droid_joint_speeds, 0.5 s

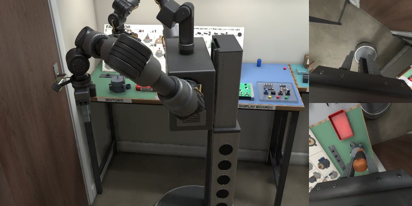R joints -11 135 16 129 -59 32 -15, 367 -419 223, 0 0 -100, 27 96 0, 31. L joints 150 35 -125 117 -73 44 -10, 428 280 302, 0 0 -100, 13 -99 0, 39. Torso joints 656. Base. Camera 165 1321 962, 2 -86 -51, -100 1 -4

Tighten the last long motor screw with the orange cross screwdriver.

[-0.01, -0.02, -0.01, 0.01, 0.00, -0.02, 0.21, 0.80, 0.00, 0.00, 0.00, 0.00, 0.00, 0.00, 0.00, 0.64, 0.000, 0.000, 0.000, 0.000]
